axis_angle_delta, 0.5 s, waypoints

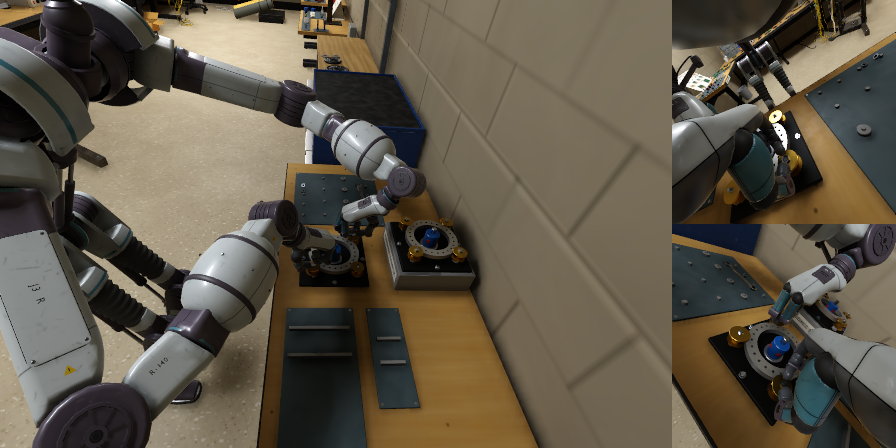R 575 -101 849, -1 -2 -100, 92 38 -2, 6, tips 23 38 134, 27 74 135, 9 55 79. L 696 20 851, 1 1 -100, 100 4 1, 6, tips 24 -38 134, 27 -74 135, 8 -56 79. Base. Camera 548 -707 1554, 9 74 -66, 100 -5 8

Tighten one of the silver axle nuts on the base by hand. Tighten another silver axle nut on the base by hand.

right position: 0.3 0.3 0.0; rotation: 0.02 0.00 1.00 45.8; gripper: 0.6; thumb: 0.1 0.1 0.0; index: 0.0 0.3 0.0; middle: 0.0 -0.1 1.3
left position: 0.3 0.2 -0.1; rotation: -0.02 0.00 1.00 45.6; gripper: 0.6; thumb: 0.0 0.0 0.0; index: -0.1 -0.2 0.0; middle: 0.0 0.1 1.2
base: 0.0 0.0 0.0
